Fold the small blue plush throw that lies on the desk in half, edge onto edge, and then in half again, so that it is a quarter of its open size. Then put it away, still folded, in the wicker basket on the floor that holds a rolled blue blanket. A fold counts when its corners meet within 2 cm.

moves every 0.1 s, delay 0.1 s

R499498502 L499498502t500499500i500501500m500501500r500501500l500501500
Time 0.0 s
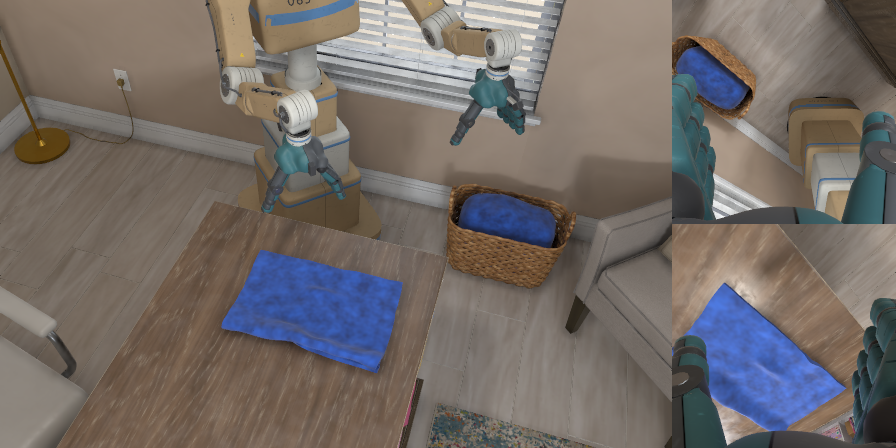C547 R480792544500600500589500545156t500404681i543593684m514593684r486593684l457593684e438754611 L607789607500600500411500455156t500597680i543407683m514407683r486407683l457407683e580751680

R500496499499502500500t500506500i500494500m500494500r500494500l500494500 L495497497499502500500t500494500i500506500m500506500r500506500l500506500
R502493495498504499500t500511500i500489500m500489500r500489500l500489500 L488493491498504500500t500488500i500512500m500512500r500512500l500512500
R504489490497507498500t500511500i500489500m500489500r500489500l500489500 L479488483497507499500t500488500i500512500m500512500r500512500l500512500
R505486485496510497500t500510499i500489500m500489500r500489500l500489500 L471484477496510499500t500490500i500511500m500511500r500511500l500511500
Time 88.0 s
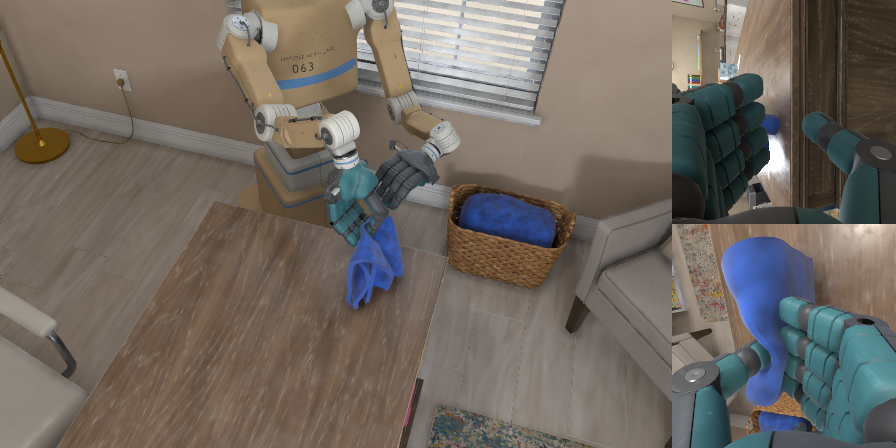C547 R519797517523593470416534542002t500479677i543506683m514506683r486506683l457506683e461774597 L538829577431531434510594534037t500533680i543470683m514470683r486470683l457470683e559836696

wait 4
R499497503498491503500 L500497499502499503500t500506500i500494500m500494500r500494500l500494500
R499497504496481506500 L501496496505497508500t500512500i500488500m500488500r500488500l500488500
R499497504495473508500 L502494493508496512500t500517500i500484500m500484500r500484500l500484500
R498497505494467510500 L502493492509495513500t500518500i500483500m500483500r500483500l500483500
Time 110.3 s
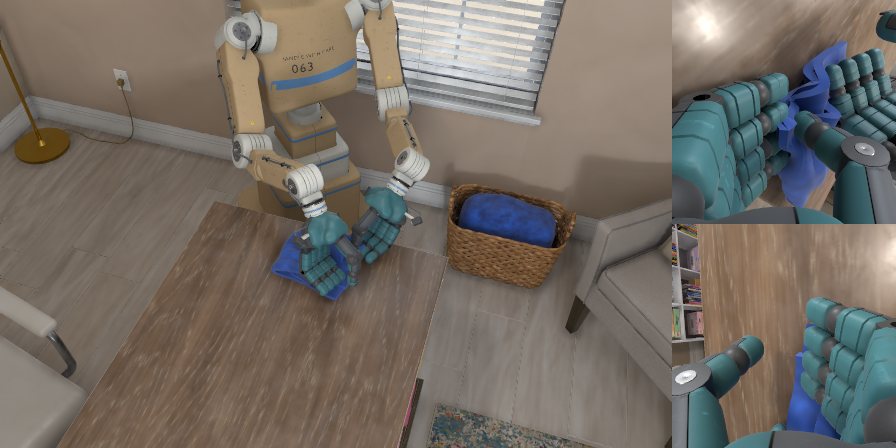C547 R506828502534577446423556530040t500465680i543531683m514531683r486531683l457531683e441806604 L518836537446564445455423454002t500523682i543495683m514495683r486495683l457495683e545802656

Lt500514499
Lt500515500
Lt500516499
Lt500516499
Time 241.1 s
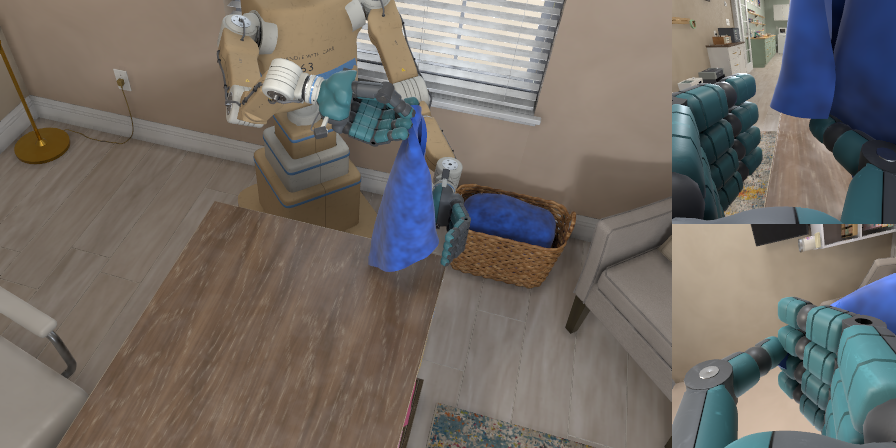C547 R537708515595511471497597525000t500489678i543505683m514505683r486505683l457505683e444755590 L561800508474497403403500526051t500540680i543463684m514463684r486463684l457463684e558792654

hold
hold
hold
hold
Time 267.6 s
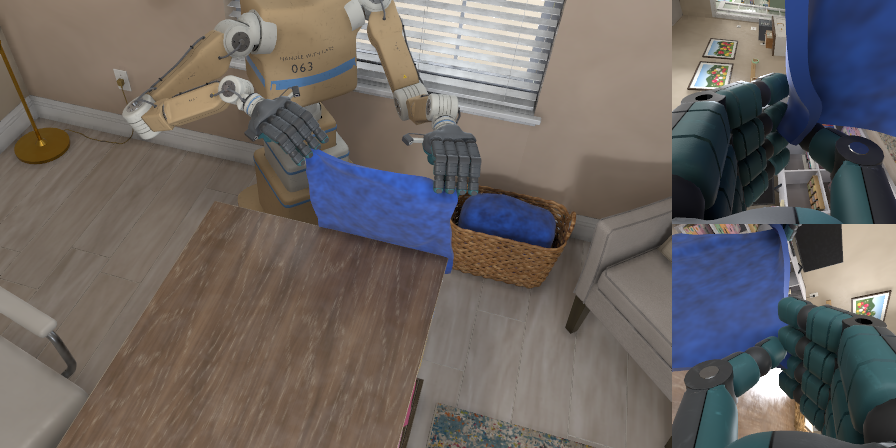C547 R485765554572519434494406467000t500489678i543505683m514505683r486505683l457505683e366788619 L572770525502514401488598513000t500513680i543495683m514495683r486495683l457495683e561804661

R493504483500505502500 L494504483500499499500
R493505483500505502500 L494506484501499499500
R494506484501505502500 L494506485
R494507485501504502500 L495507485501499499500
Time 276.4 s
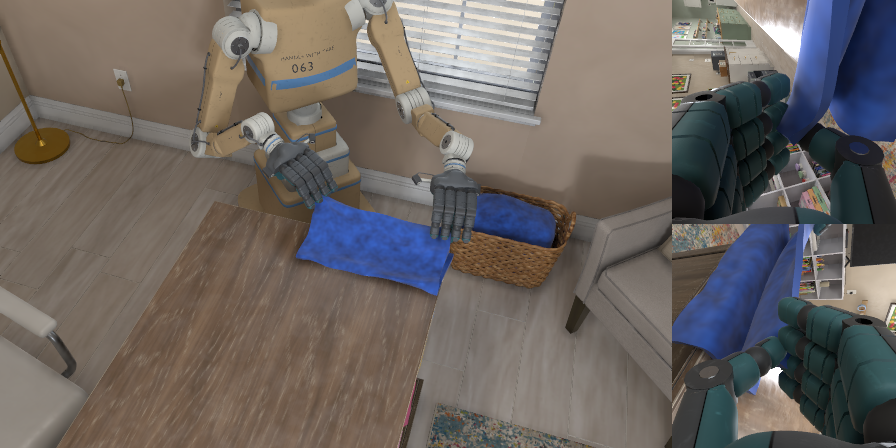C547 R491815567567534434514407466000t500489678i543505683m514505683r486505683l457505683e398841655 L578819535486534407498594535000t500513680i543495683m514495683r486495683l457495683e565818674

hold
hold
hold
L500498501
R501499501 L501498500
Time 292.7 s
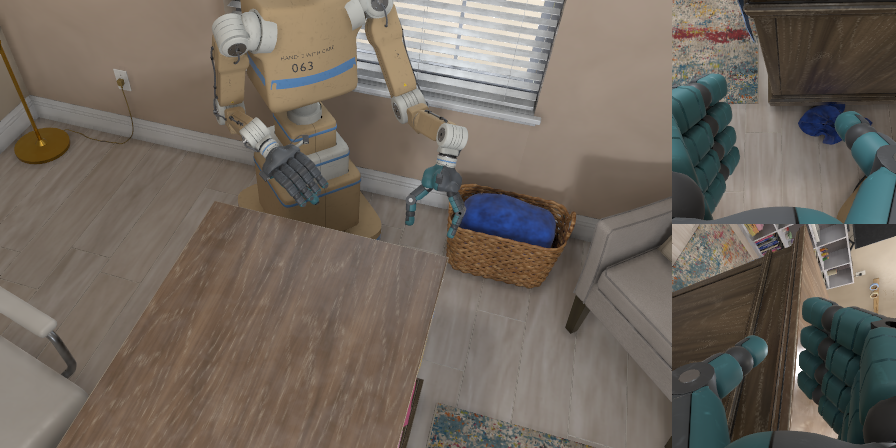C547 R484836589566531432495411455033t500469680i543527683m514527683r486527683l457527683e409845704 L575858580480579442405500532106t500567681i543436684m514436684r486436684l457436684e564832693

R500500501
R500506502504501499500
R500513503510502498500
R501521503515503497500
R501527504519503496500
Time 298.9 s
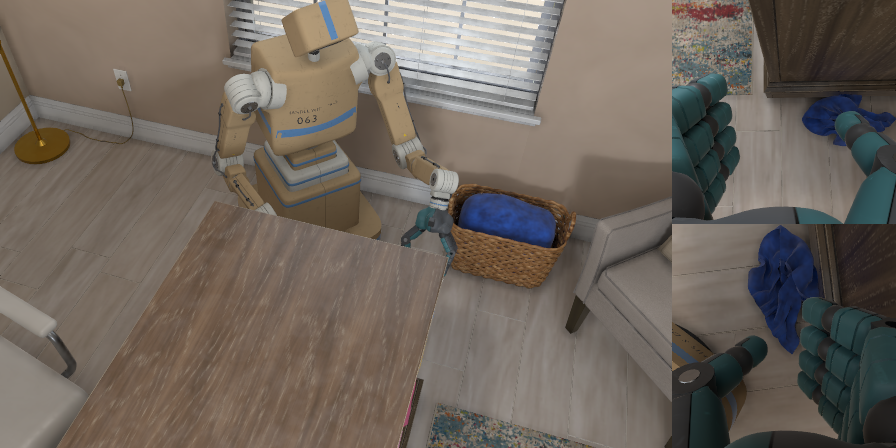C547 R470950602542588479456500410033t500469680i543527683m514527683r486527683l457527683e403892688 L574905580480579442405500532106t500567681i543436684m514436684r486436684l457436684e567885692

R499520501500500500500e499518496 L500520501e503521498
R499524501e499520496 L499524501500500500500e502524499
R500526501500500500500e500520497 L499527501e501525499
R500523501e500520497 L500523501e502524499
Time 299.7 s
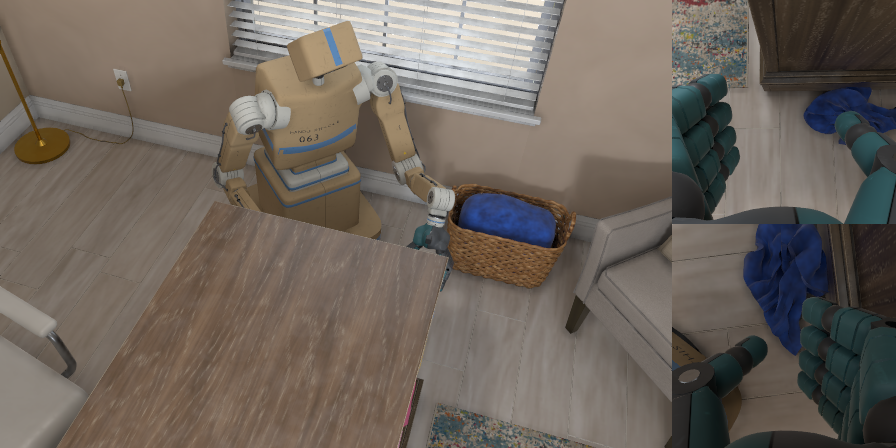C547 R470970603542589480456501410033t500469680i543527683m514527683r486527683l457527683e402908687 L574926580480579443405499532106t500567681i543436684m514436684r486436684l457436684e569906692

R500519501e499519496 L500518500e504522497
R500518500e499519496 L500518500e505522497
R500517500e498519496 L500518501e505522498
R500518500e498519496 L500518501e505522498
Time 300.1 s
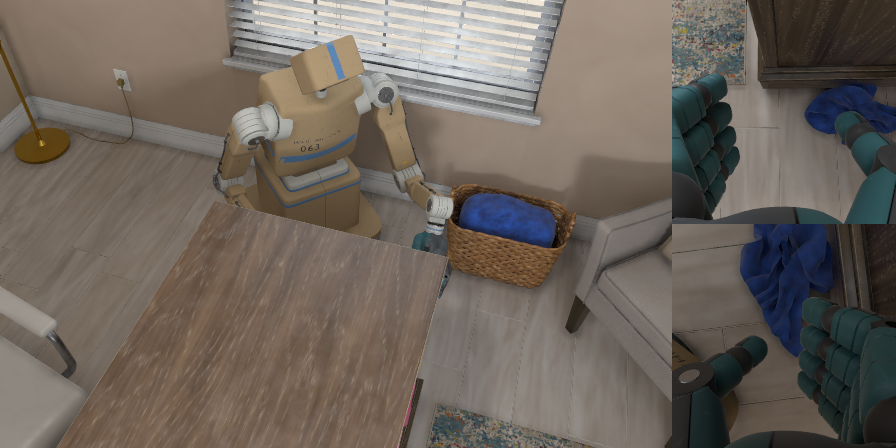C547 R470979603542589480456501410033t500469680i543527683m514527683r486527683l457527683e401916687 L574935580480579442405500532106t500567681i543436684m514436684r486436684l457436684e570916692

R500519500e498519496 L500518501e505523498
R500519499e498519496 L500518500e505523497
R500517499e498518495 L500516499e505522497
R501512499499500499500e497517495 L500510499499500500500e507520496
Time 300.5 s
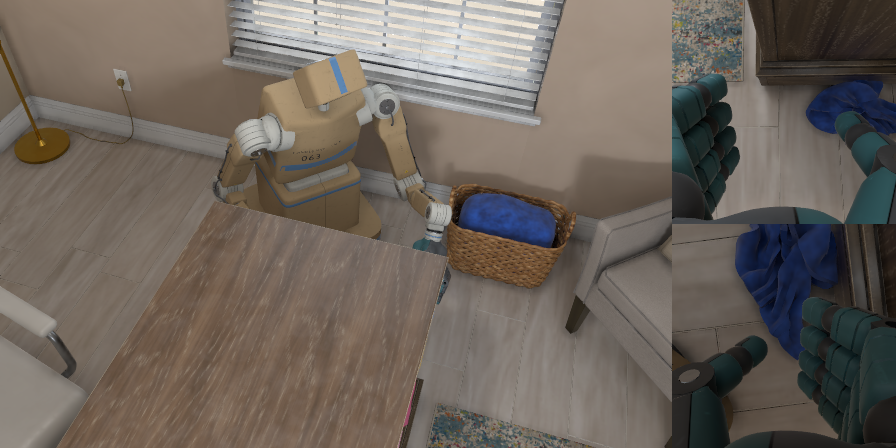C547 R470987603541589480456501410033t500469680i543527683m514527683r486527683l457527683e399924685 L574943580480579442405499532106t500567681i543436684m514436684r486436684l457436684e572926691

R501505499e498512496 Le506514496
R501500499
hold
hold
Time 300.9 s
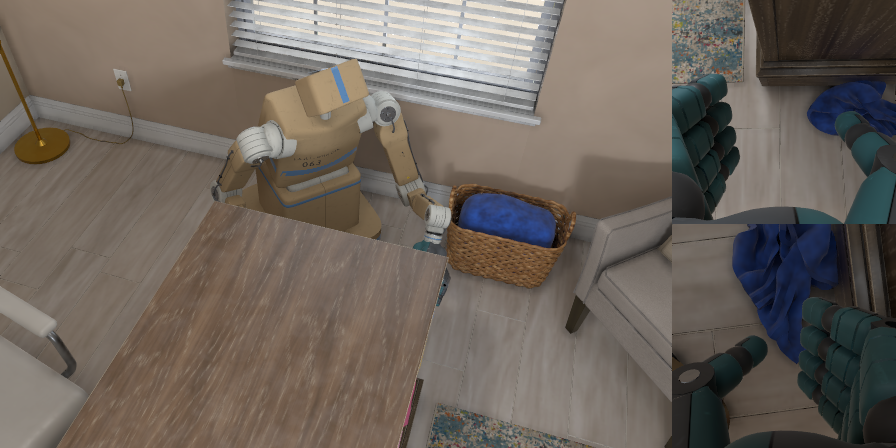C547 R471988602542588479456500410033t500469680i543527683m514527683r486527683l457527683e398926685 L575944580481579442405500532106t500567681i543436684m514436684r486436684l457436684e574930690

L500501501
hold
R498501501t500496500i500505500m500505500r500505500l500505500 L499503502500502500500t500496500i500504500m500504500r500504500l500504500
R493506502500499501500t500490500i500510500m500510500r500510500l500510500 L495511506499505500500t500491500i500510500m500510500r500510500l500510500
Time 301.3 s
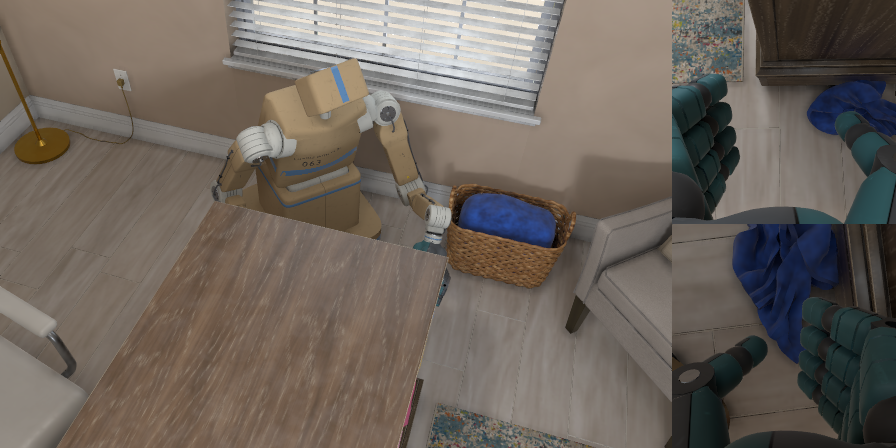C547 R470989602542588480456500410033t500469680i543528683m514528683r486528683l457528683e398926685 L574945580480579442405500533105t500567681i543436684m514436684r486436684l457436684e574930691

R490511502500497501500t500485500i500515500m500515500r500515500l500515500 L491522511499509501500t500489500i500512500m500512500r500512500l500512500
R489512502500497501500t500485500i500514500m500514500r500514500l500514500 L487531516498513501500t500489500i500511500m500511500r500511500l500511500
R488512503500497502500 L485535518498516502500t500498500i500501500m500501500r500501500l500501500
R488512503501497502500 L485537519498516502500t500490500i500503500m500503500r500503500l500503500
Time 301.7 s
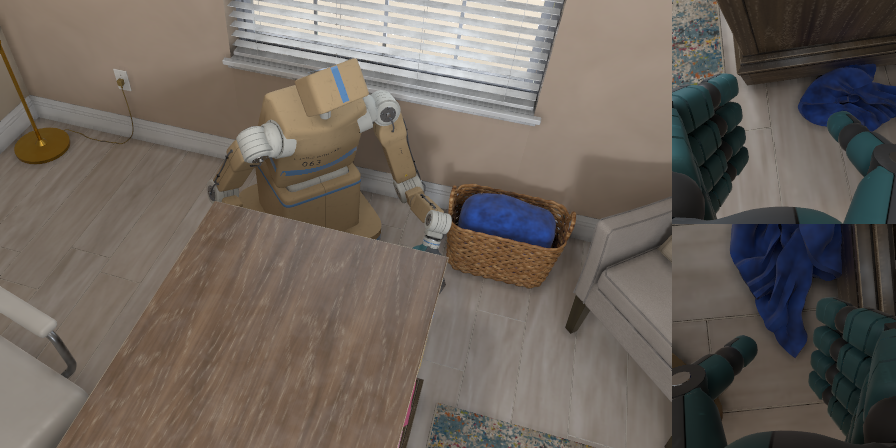C547 R466995603541589481460500408062t500455680i543543684m514543684r486543684l457543684e394925684 L569958586468577445413499550084t500557681i543448684m514448684r486448684l457448684e572932699

R488512503 L485537519498516502500t500497500i500502500m500502500r500502500l500502500
R489511502500498501500 L484537519499516502500t500495500
R488511503500497502500 L485536518499516502500t500486498i500507499m500507499r500507499l500507499
R489511502500497502500 L485536518499516502500t500498500i500501500m500501500r500501500l500501500
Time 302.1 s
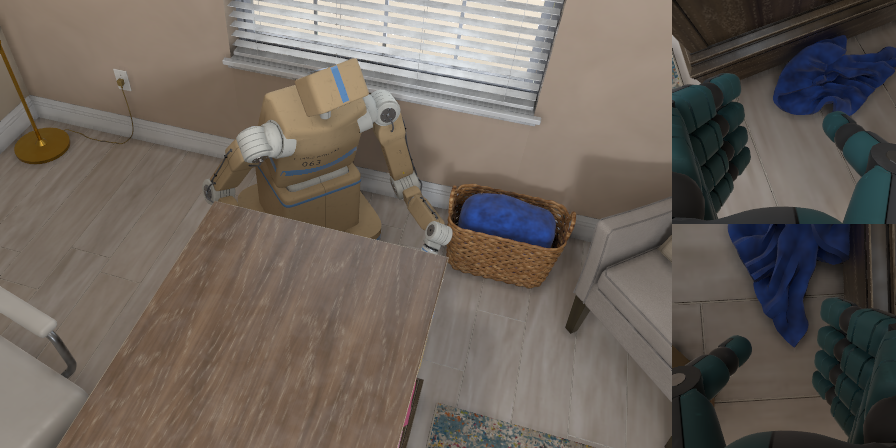C547 R461999604540590484463500407067t500452680i543545683m514545683r486545683l457545683e391923683 L562974594453575453428499570076t500552681i543450684m514450684r486450684l457450684e569934704

R491509502 L485536518498516502500t500501500
R495504501 L485536518498515501500
L485537518499515501500
L484536518499516502500
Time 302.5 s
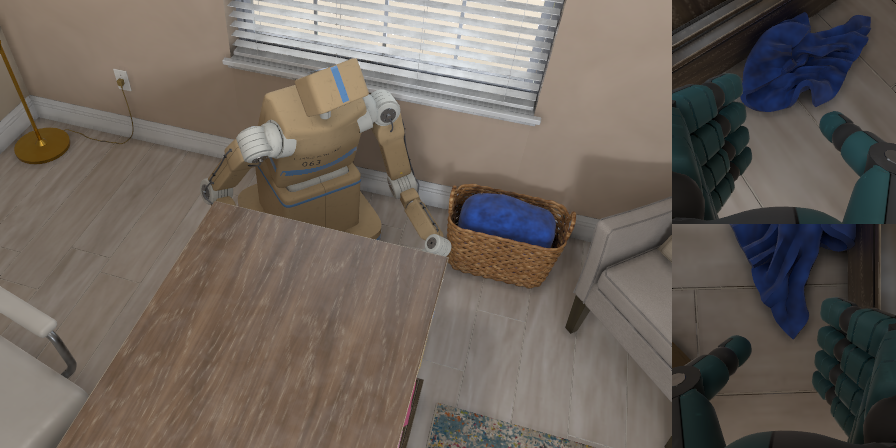C547 R458999605540591484465499406067t500452680i543545683m514545683r486545683l457545683e390923682 L555991602442572464447500585076t500552681i543450684m514450684r486450684l457450684e566935704

L486532516499515501500
L490525513499511500500
L493516509500507500500
L496507504500503500500
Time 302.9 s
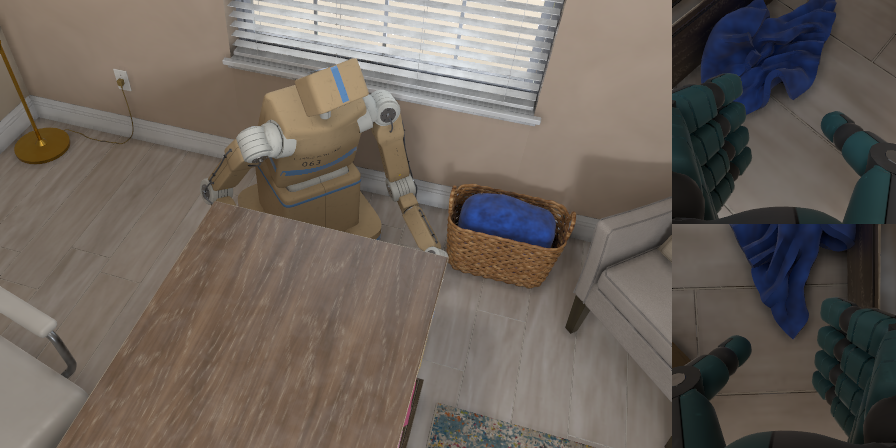C547 R458999605539591484465499406067t500452680i543545683m514545683r486545683l457545683e390923682 L550999608435571474463500593076t500552681i543450684m514450684r486450684l457450684e565935700

R500499500500499500500
L500498501500500500500
hold
hold
hold
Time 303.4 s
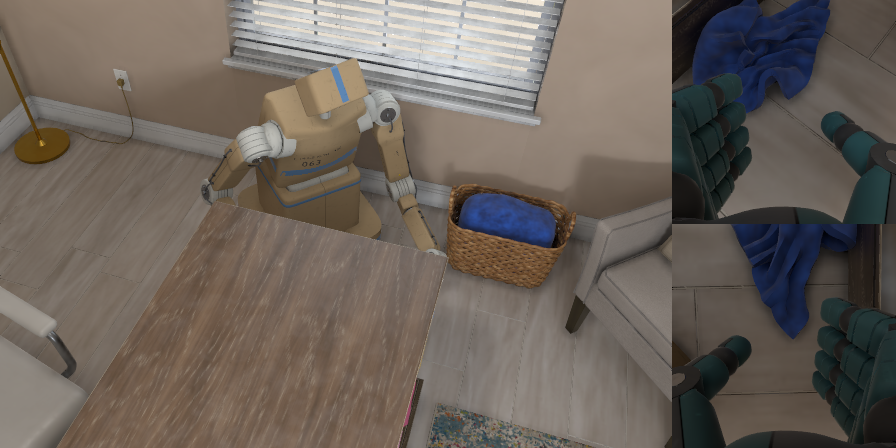C547 R458999605540591485465500406067t500452680i543545683m514545683r486545683l457545683e390923682 L550999608434571474463500593076t500553681i543450684m514450684r486450684l457450684e565935700

hold
L501499499
hold
L501498500
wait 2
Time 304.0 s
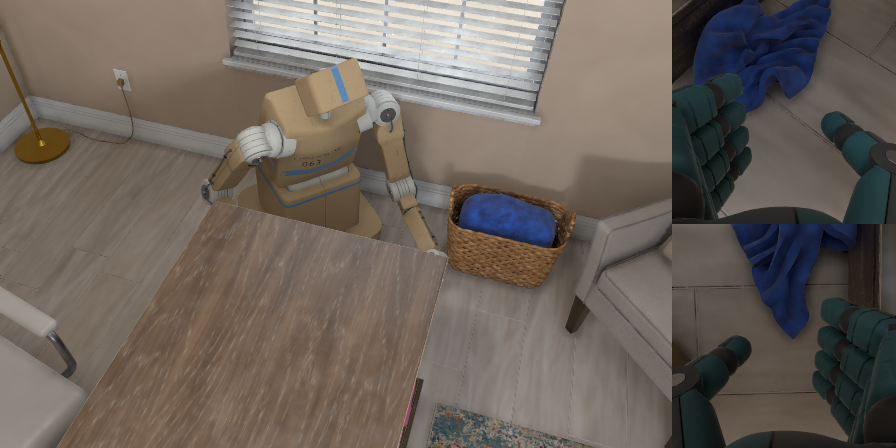C547 R458999605540591485465499406067t500452680i543545683m514545683r486545683l457545683e390923682 L550999608434571474463500593076t500553681i543450684m514450684r486450684l457450684e565935700

R503506498502500506500t500502500i500498500m500498500r500498500l500498500 L492503498500500501500t500498500i500502500m500502500r500502500l500502500
R507514494503499511500t500501500i500499500m500499500r500499500l500499500 L484506496499500502500t500493500i500507500m500507500r500507500l500507500
R509518492504499514500t500507499i500497500m500497500r500497500l500497500 L480508495499500502500t500488500i500512500m500512500r500512500l500512500
R509519492504499516500t500502500 L480508494499500502500t500488500i500512500m500512500r500512500l500512500
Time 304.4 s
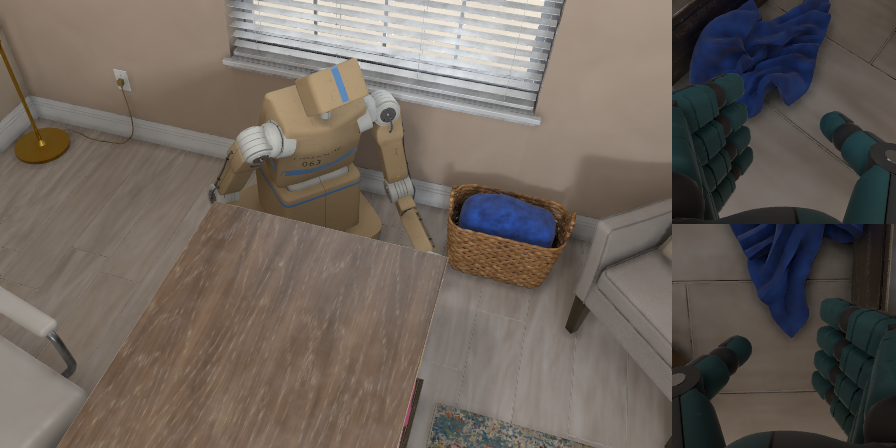C547 R460999602528596489466499406065t500453680i543544684m514544684r486544684l457544684e400929678 L545999606433569473463500593067t500548681i543456684m514456684r486456684l457456684e562935698

R509519492504498516500t500505500 L479508494499500502500t500488500i500512500m500512500r500512500l500512500
R509519493504498516500t500513498i500494499m500494499r500494499l500494499 L479509495499500502500t500488500i500513500m500513500r500513500l500513500
R509517493503499515500t500502500i500499500m500499500r500499500l500499500 L479509495499500502500t500499500i500501500m500501500r500501500l500501500
R508514494502499512500t500508499i500496500m500496500r500496500l500496500 L479508495499500502500t500492498i500503499m500503499r500503499l500503499
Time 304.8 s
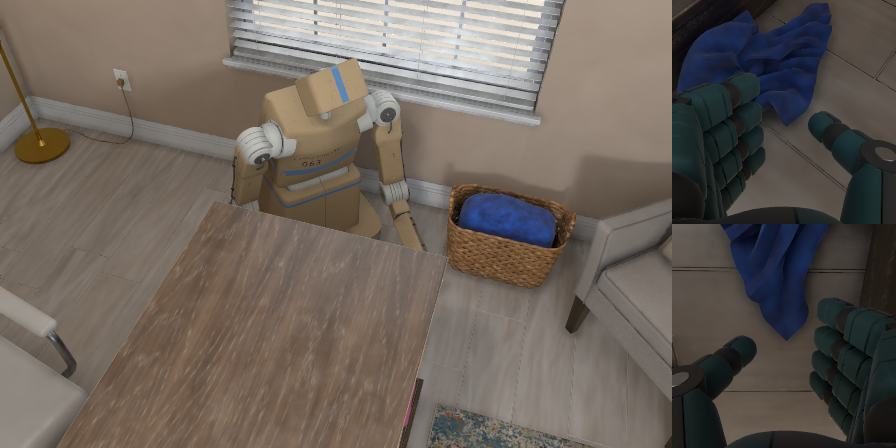C547 R464999599505600496469498405053t500461679i543540683m514540683r486540683l457540683e419936671 L535999604430566473464500593042t500537681i543469684m514469684r486469684l457469684e557935694

R504507497501499507500t500495501i500501501m500501501r500501501l500501501 L481507495t500497500i500503500m500503500r500503500l500503500
L484505496499500501500t500495500i500505500m500505500r500505500l500505500
Rt500495501i500501500m500501500r500501500l500501500 L491502497t500496500i500504500m500504500r500504500l500504500
R500499500500500500500 Lt500494498
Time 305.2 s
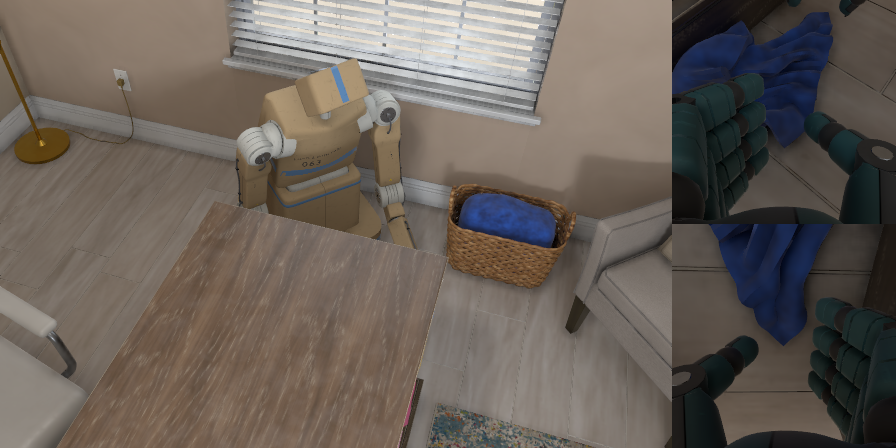C547 R464999598499600497470497405056t500458680i543540684m514540684r486540684l457540684e424937669 L528999602429565472464500593036t500534680i543472684m514472684r486472684l457472684e553935692

Lt500486496i500506498m500506498r500506498l500506498
Lt500498500i500501500m500501500r500501500l500501500
R500499500 Lt500495499i500503499m500503499r500503499l500503499
R500504500 Lt500504502i500498501m500498501r500498501l500498501
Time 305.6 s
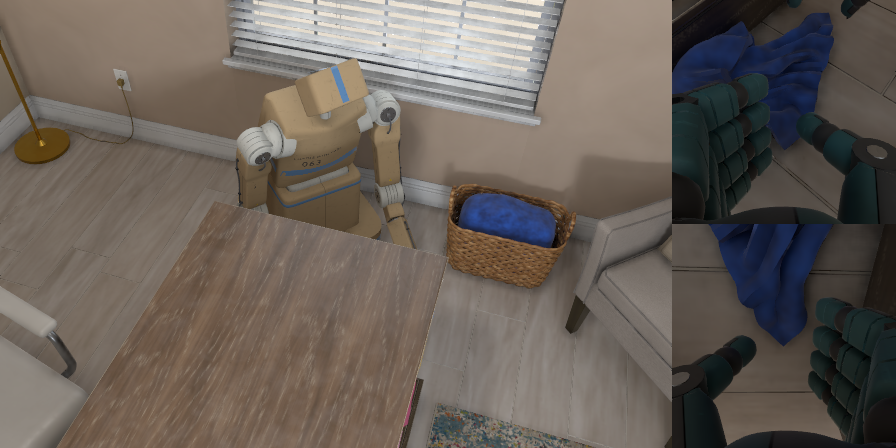C547 R465999598499600497470497405057t500457680i543540684m514540684r486540684l457540684e424937669 L528999602429565472464500593027t500527679i543475683m514475683r486475683l457475683e553935692

R501510500
R501511500
R501509500
R500507500
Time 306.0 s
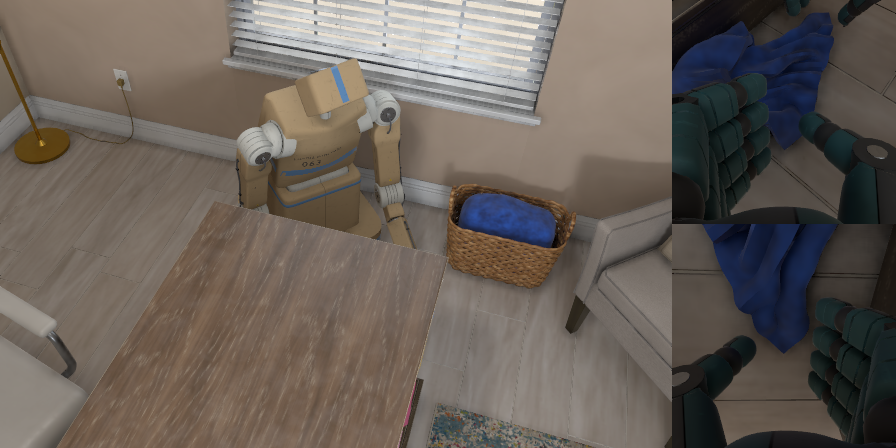C547 R465999598499600498470497405057t500457680i543540684m514540684r486540684l457540684e425937668 L528999602429565472464500593030t500530680i543473684m514473684r486473684l457473684e553935692

R500507500
R500507500
R500507500
R500507500
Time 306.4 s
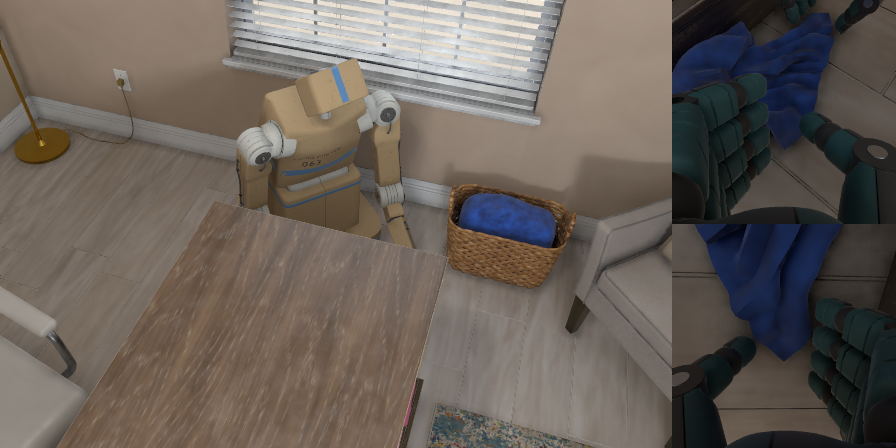C547 R465999598499600497470497405057t500457680i543540684m514540684r486540684l457540684e425937667 L528999602429565472464500593031t500530680i543473684m514473684r486473684l457473684e553935692

R500506500
R501503500
hold
hold
R500503500t500499500
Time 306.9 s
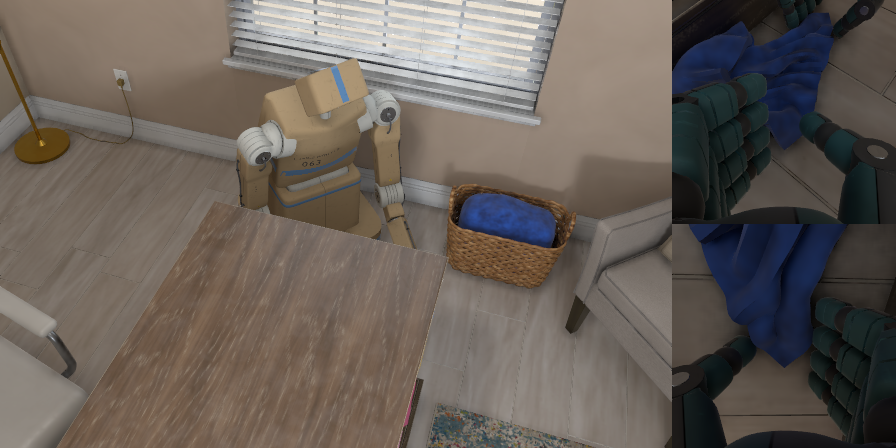C547 R465999598499600498470498405057t500457680i543540684m514540684r486540684l457540684e425937666 L528999602429565472464500593031t500530680i543473684m514473684r486473684l457473684e553935692

R500506500
R500506500
hold
Rt500498501
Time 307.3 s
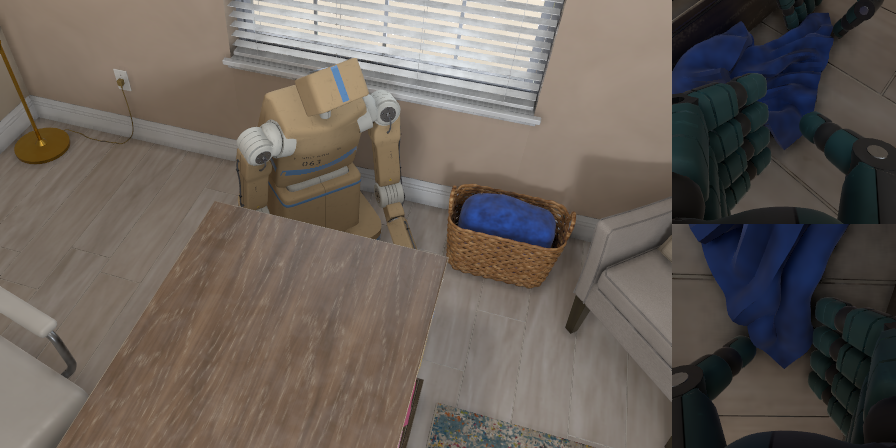C547 R465999598500600499470499404057t500457680i543540684m514540684r486540684l457540684e425937664 L528999602429565472464500593031t500530680i543473684m514473684r486473684l457473684e553935692

hold
Rt500501501i500497500m500497500r500497500l500497500
R500503501t500504501i500495500m500495500r500495500l500495500
R500501501i500495500m500495500r500495500l500495500
Rt500504501i500495500m500495500r500495500l500495500
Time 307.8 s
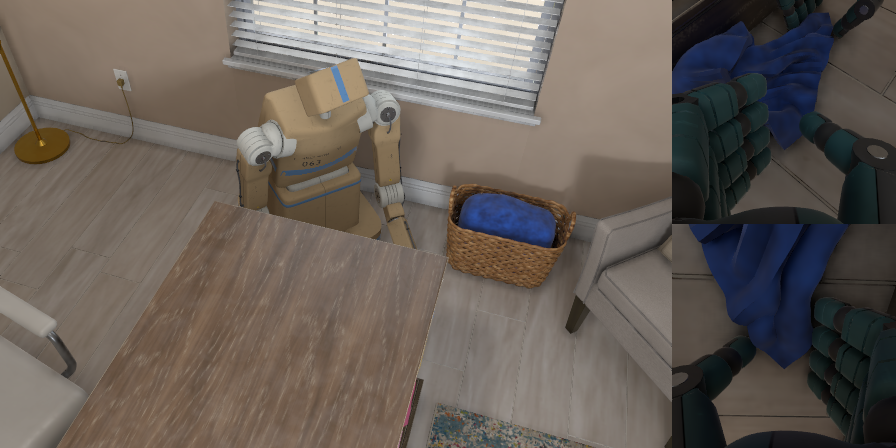C547 R465999598500600500470500404053t500458680i543537684m514537684r486537684l457537684e425938665 L528999602429565472464500593031t500530680i543473684m514473684r486473684l457473684e553935692

Rt500504500i500495500m500495500r500495500l500495500
Rt500505500i500495500m500495500r500495500l500495500
Ri500495500m500495500r500495500l500495500
Ri500495500m500495500r500495500l500495500
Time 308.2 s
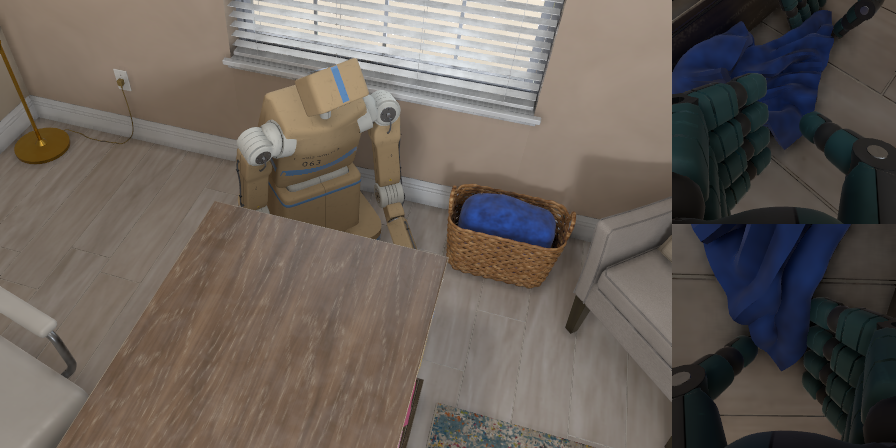C547 R465999599500600499470499405047t500459680i543531683m514531683r486531683l457531683e425938665 L529999602429565472464500593031t500530680i543473684m514473684r486473684l457473684e553935692

Ri500495500m500495500r500495500l500495500
Ri500495500m500495500r500495500l500495500
Rt500501500i500495500m500495500r500495500l500495500
Rt500500501i500495500m500495500r500495500l500495500
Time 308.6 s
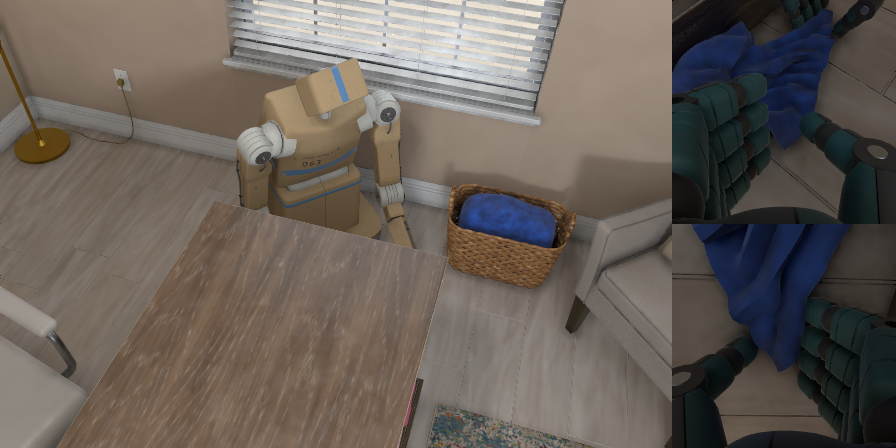C547 R465999599500600499470499405040t500459680i543526683m514526683r486526683l457526683e425937665 L528999602429565472464500593031t500530680i543473684m514473684r486473684l457473684e553935692

Ri500495500m500495500r500495500l500495500
Ri500495500m500495500r500495500l500495500
R500502499i500495500m500495500r500495500l500495500
Rt500501500i500495500m500495500r500495500l500495500
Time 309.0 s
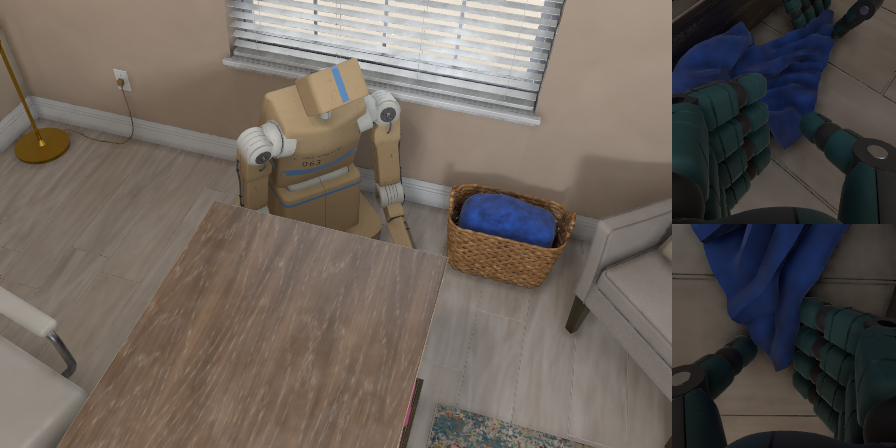C547 R465999598500600499470499405036t500458681i543520683m514520683r486520683l457520683e425937665 L528999602429565472464500593031t500530680i543473684m514473684r486473684l457473684e553935692

Ri500495500m500495500r500495500l500495500
Ri500495500m500495500r500495500l500495500
Ri500495500m500495500r500495500l500495500
Ri500495500m500495500r500495500l500495500
